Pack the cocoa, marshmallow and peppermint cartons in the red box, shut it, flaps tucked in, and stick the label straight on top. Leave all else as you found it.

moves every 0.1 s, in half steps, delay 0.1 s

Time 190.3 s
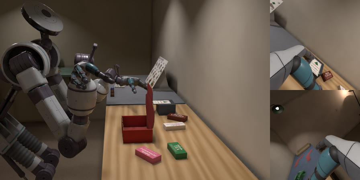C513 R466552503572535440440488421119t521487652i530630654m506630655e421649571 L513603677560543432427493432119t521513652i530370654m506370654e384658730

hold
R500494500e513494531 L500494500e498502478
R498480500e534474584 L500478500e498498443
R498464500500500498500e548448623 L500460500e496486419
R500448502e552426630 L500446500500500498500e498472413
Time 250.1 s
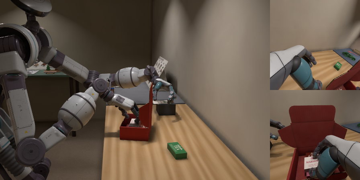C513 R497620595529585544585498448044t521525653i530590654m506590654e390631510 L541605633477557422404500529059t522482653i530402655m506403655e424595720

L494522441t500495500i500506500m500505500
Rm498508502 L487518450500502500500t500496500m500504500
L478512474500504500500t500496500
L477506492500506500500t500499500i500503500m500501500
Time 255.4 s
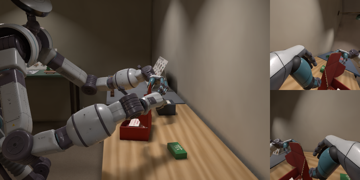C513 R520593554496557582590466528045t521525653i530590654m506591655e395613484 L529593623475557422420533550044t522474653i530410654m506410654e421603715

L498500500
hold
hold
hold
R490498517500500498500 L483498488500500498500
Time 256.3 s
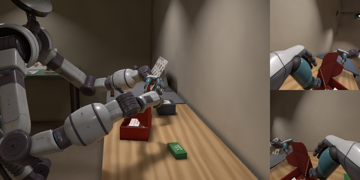C513 R516593560498558581590465527045t521525653i530590654m506591655e393615485 L524593618477558422421535550044t521474653i530410654m506410654e418605716

R483506532499500490500 L476508474499500492500
R480510520499500486500t501501500 L477508486497500486500
R477508510498500482500t501501500 L476506496496500481500
R473508505498500478500 L476508502496500480500
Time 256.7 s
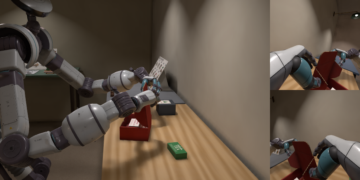C513 R513595565502559581587459528045t521525653i530590654m506591655e389618487 L519594614481559421423541549044t521474653i530410654m506410654e414608717

R475510506498500478500 L476510502496500478500
R478512504498500478500 L476512502496500478500
R478512502496498478500t501501500 L478512502496500478500
R478514504496498478500t501501500 L478514502496500480500t501500499
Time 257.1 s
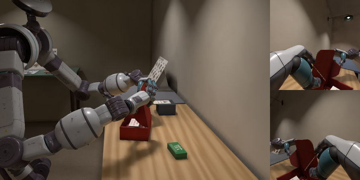C513 R509596565512559580579446529045t521526653i530591655m506591655e382622490 L515596615491559420431554548044t521474653i530410654m506410654e407613717

R480514504498500478500 L478514502496500480500
R479516506498500478500i500498500 L478516502496500478500
R480516504498500480500 L478514500496500478500
R480516504498500480500i499498500 L480516500496500478500t500499500m500501500
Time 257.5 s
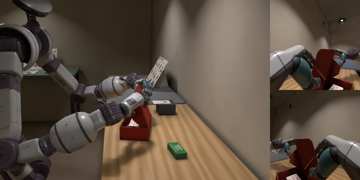C513 R505599566521559578570435530045t522526653i530591655m506591655e375627495 L511598615500558419440565547044t522474652i530410654m506410654e400619715

R481516504498500478500 L482516500498502478500t500495500i500503500m500502500
R483518504498500478500i499498500 L482518500498502478500t500491499i500506499m500503499
R483518504496498478500 L482518500496502480500t500491499
R482520502494496479500i500498500 L481520504498502480500m500502499
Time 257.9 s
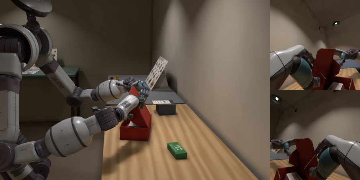C513 R501602566530556577559426531044t522526653i529590655m506591655e369632501 L507601616508556418451574546039t521471652i530411654m506412654e394624712

R480518498494494483500 L483520508502504482500t501498500i500503500m500501500
R478518496494492499500t500500501i501498500 L481518510506506497500t500501501
R476516496494492516500 L479516510509508511500i500502500m500500501e501482532
R476514498498496524500 L479514508510506521500e504476543
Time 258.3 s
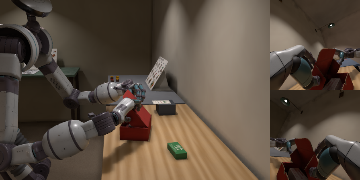C513 R498605566532556576552422536044t522526653i529590655m506591655e365634504 L504605617511556418458578548035t521468652i530412654m506413653e389627711

R478514500499498528500t500500499 L480514504508504525500m500501501e504476539
R482514502499498528500t500500499i500498499 L480514502507502529500t500505500i500497500m500497500e503480534
R486510501497498528500 L484508500507500529500
R490512501499500528500 L490510501509500527500i500496500
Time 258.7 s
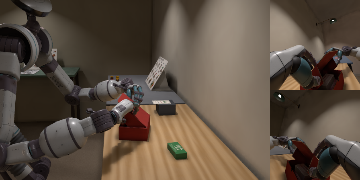C513 R493608566518562576565435538044t522526653i530590655m506591655e363629496 L499608618498562422446565554039t521471653i530411654m506412654e390622718

R494510501499500528500 L494510501507500527500i500499500
R494510501501500528500 L496510502507500527500
R496508500499500528500m500499500 L496510500507500527500
R496510502499502528500 L496508500507498527500
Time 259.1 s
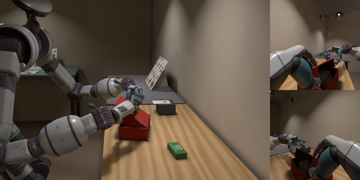C513 R490610566505564576577449538044t522526653i530589654m506592655e365624489 L497610618486565425435551557044t521474653i530409654m506410654e392618723

R496510502499502528500i500501500 L496510500507498527500
R498512502499502528500 L498510500507498527500
R500510500501502528500m500497499 L500508498507498527500
R502510500501502528500 L502506498505496527500
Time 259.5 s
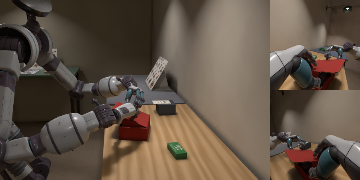C513 R489612566494565576586465537044t522526653i530589654m506592655e367620483 L496612618474565428427535558044t521474653i530409654m506409654e395615726

R504510500501504528500 L502508498505496527500
R504510500499504528500m499497499 L502508500507498527500
R502508500499504528500m499497499e519486488 L502506500507498527500
R500504498499502526500 L502504500506496525500
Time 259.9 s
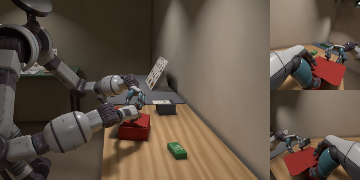C513 R489614567483562577592482535044t522526653i530590654m506591654e371617480 L496613618464562430420518558044t521474653i530409654m506410654e399612727

R500496496500502522500 L504496504506496521500
R496476481501502514500m500497500 L504474520503498512500
R493458465 L504456537501500506500
R494452459 L504450545
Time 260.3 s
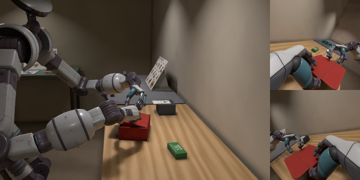C513 R489611564476558578594494534043t522526653i530590654m505588654e374614477 L496611621457558431418506556044t521474653i530409654m506410654e402608728

R496458463m500501500 L504458541
R498476478m500502500 L504476524
hold
hold
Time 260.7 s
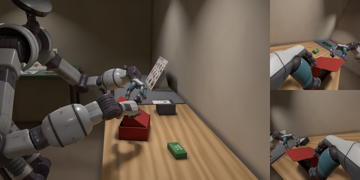C513 R488604558476559577594494534043t522526653i530590654m506589654e373609473 L497603627457559431418506556044t521474653i530409654m506410654e403604733

hold
hold
R518494498499506506500t500496500i500504500m500504500 L490486497505498492500t500497500i500502500m500503500e496490516
R539488494497514512500t500492500i500508500m500508500 L478468494508496485500t500495500i500504500m500504500e491482527
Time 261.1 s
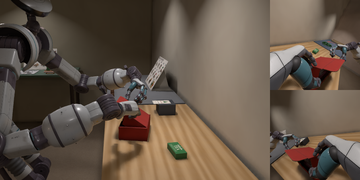C513 R488604558476559578594494534043t522526653i530590654m506590654e373609473 L497603627457559431418506556044t521474653i530409654m506410654e403604733

R565480490496522516500t500489500i500511500m500511500 L465446491512494477500m500504500
R577476492496528520500t500488500i500511500m500512500 L457436486515494473500t500496500i500504500m500504500
R579474498496532522500t500488500i500511500m500511500 L451430483519492472500t500497500i500504500m500504500
R569478509496534522500t500491500i500509500m500509500 L449432483519492470500t500497500i500504500m500504500
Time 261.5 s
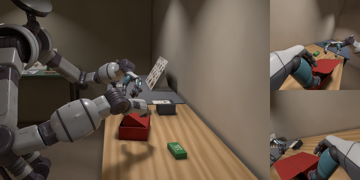C513 R501600557481557580598507519068t521514653i530602654m505602654e382606471 L490593625470571436417514554034t521469653i530414654m506415654e401600739

R550492527496534522500 L452438479517492470500t500497500i500504500m500504500
R534504544496534524500 L455448471517494470500t500497500i500504500m500504500
R523510556496534524500 L455466463519494470500t500497500i500504500m500504500
R518512562496532522500 L454482455519492468500t500497500i500504500m500504500
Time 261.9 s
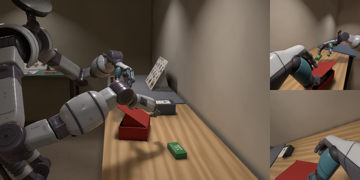C513 R511599563490557582597523496082t521507653i530609654m505609654e392602472 L482582621490583445418525552026t521466653i530419654m506420654e400594744

R516514566496532522500e542526544 L455502443517492468500t500496500i500504500m500504500
R516514566496532522500 L458516436517492470500t500496500i500504500m500504500
R515516568496534524500 L461526430519494470500t500496500i500504500m500504500
R514516566496532524500 L463530428519492470500t500496500i500504500m500504500
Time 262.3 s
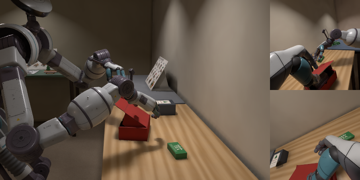C513 R515602576499558582589538474082t521507653i530609654m505609654e400607480 L474583610512589456422536551017t521462653i530424654m506424654e402598740

R514516566496532524500 L463532426519492470500t500496500i500504500m500504500
R514518562496530522500 L463532430517492472500t500496500i500504500m500505500
R507528553496524516500 L469526445514494475500t500496500i500504500m500505500
R500542542497514510500 L478520462510496483500t500496500i500505500m500505500
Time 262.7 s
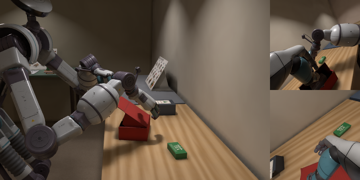C513 R518605587506560580576549458082t521507653i530609654m505609654e411612492 L468589598530590467426544552009t521458653i530428654m506429654e405608726

R491548527497506506500 L490510479505498490500t500496500i500505500m500505500
R490542515 L497504492502500496500t500496500i500505500
R493526505 Lt500496500i500504500
Lt500496500
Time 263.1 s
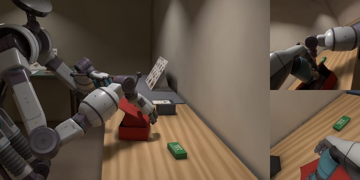C513 R517614593508561579570552452082t521507653i530609654m505609654e411616498 L466591593538588472429547553000t522452653i530434655m506435654e405613720

R500500500 Lt500498499i500502499m500501500
Lt501489496i499509497m500504498
Lt502479492i499515494m500507497
R500500500 L508506503t503472488i499519491m501509495
R498502502498502500500 L523518510i499519491
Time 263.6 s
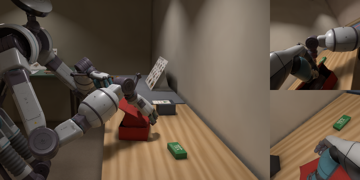C513 R517614593508561579571552452082t521507653i530609654m505609654e410616498 L466591593538588472429547553000t521449652i529436655m506438653e405613720

L533526513t504475489m501506497
R500502504 L531524509
L524520502i494515493
L520520498i493513494
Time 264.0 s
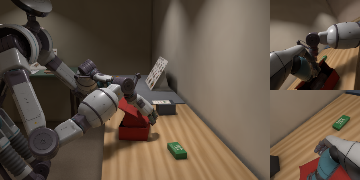C513 R516615594509562578570552451082t521507653i530609654m505609654e410616499 L471595595538588472429547553000t521445651i535440653m506439653e403613722

L514524499i495514493
Rm500498500 L508532499i499517492e487504507
Rm499495500 L504542500
Rm499492500 L502548500500500502500
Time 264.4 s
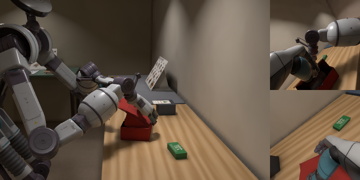C513 R517614594510562578571551451085t521507653i530609654m507615654e411616499 L473599595538588472430547553000t521445651i534439654m506441652e401613723

Rm498490500 L504554500i493512494
R496504502m497488500 L508558499
Rm497486500 L516558498500500500500m500499500
Rm496483500 L528554497498500498500i495516492
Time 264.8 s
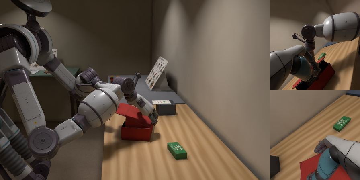C513 R517614593510562578571550451086t521507653i530609654m508617654e411616499 L472606595538588472430547553000t522445651i534439654m507446649e396616724

Rm496480499 L537544496493500493500
Rm496478499 L537526496487500487500m500499501
Rm498484498 L526512497484502480500i503521491
L522506498484502476500
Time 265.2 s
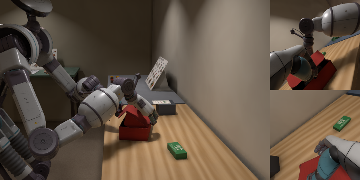C513 R517615593510562578571550451082t521507653i530609654m506609655e410616498 L477615594541586469431551551000t520444651i525433655m507446649e390620723

L522510498484500476500
Rm500494499 L520510498482500478500
Rt498501500m500495499 L520512498482500478500
Rm500496499 L520510500482500476500
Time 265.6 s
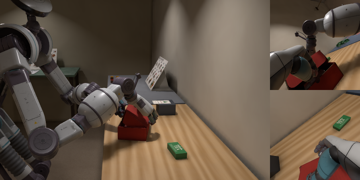C513 R517615594509562578570551451079t522507653i530609654m504603654e410616499 L482616593553575461440566545000t520444651i526434655m507446649e380625722

Rm501498500 L518510500484500478500
Rm501499500 L514508499486500483500
R496502502499500494500t497501500m501500500 L508508501491498487500
R492504501497500486500m501500500 L496506502
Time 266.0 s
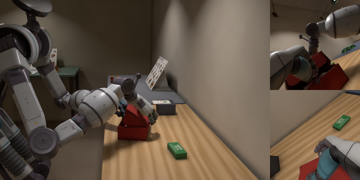C513 R517615594509562578570552451079t523507653i530609654m505604654e410616499 L486617592564560452452580536000t520444651i526433655m507445650e369631715

R488506501498500480500m500501500 L488502503498500498500
R488508501498500478500t496500500m500502500 L486498503
R490510501496500480500t494500500m500503500 L488500503
R492510501496500480500m500503500 L488502501e490500503
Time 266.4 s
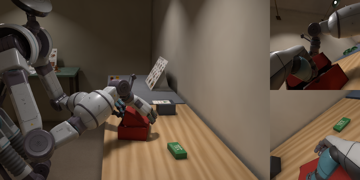C513 R516615594516561578576543450079t524508653i530609654m506605654e405618497 L484617593565557451454582535000t520444651i526433655m507445650e364633714

R492510501498500480500m500503500 L488502501e491500505
R492512501498500482500t493499499 L488500501e492500503
R492510501497500486500 L490500499e492500501
Rt492500499 L496498500e496500500
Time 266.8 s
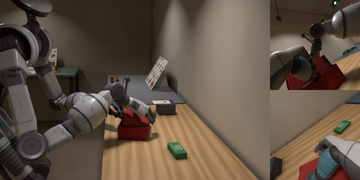C513 R514616594524559577580532450081t523507654i530609654m506608654e399620496 L481618593565557451454582535000t520444651i526434655m507445650e362634714

hold
hold
R500504498
R498504498498498498500
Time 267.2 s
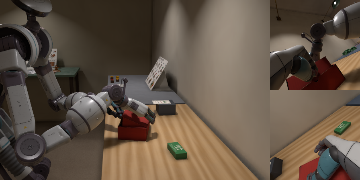C513 R514616594526559576581530449081t522507653i530609654m506608654e397621496 L480618593565557451454582535000t520444651i526434655m507445650e361634714

R496506500497498492500 Lt503489495i503514494m500493502
R494510499498498484500 L498498500t502508501i503496499m499483504
R492512501496500478500e461510492 L481490504500498500500t501522503i501484501m499477505
R490512501496500476500t494499499e454512494 L468484517500496500500t500524503i500486501m499478505
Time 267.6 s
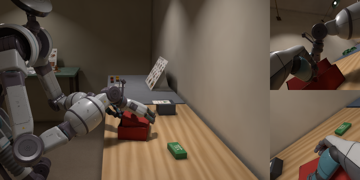C513 R514617594530558576583524450082t521507653i530609654m506608654e395622495 L480617593565557451454582535000t522444650i530432654m506441649e361634714

R488510501497500474500t495500500 L481486548500488500500t499519502i500488500m500483503
R488514501496500476500 L508494583500480498500m500490501
R492516501498500482500 L528500603500474498500m500494501e438506500
R496516502499500488500 L534502606500472498500m500498500e440506494
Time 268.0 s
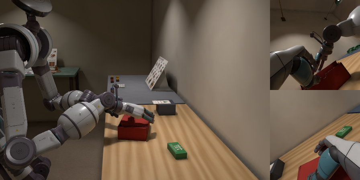C513 R512618594538554575585510449081t520507653i530609654m506609654e387624495 L478615602569557456452582531028t521467653i530418655m506419654e352634716

R496518500 L536504606500472498500e445508485
R494516499t497499499 L536504606500472496500e446512477
R492514501 L536506606500470496500e453514469
R492506501t498499499 L538504606500470498500e461516464
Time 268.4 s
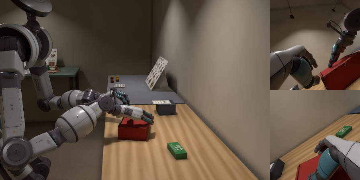C513 R512621594541552575586506449080t520508653i530609654m506609654e382626496 L485615627577556470448583521030t521467653i530417655m506417654e341635715

R497484494t498498500 L544504605500470498500e472516457
R502460482498498500500t498497500 L550506601500470498500e485518452
R508442463494488499500t501499500 L557504598500470496500e501520448
R505448446490476499500t503500500 L561506594500470498500
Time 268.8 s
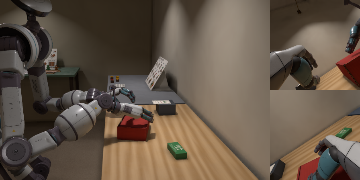C513 R511616592540553575586505450083t518506653i530609654m506609654e383625494 L495616648582555486446584510030t521467653i530417655m506417654e336637709

R506462436488466499500t503501500 L566504589500470498500
R502478434488462501500 L568506585500472498500
R502484434488462501500 L573512576500474498500
R500484436488462501500 L576516562500480498500
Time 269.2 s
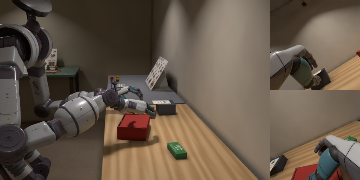C513 R511609580523559577595502470082t521507653i530609654m506609654e389605473 L508617667584554501446584500030t521467653i530417655m506417654e341641699

R500482436488460499500 L571518537500486498500
R500482434486462501500 L557516518
R503484432488462501500 L532510503
R502484436488464501500 L512504501
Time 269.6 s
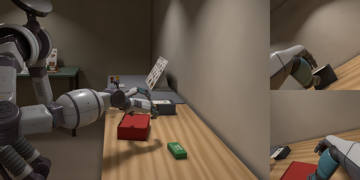C513 R510606568504567575600500495082t521507653i530609654m506609654e393577455 L520621674584553508447585495030t521467653i530417655m506417654e351643690

R503486448492472499500 L502500500
R500490464494480499500e505470490
R500496482496488500500
hold
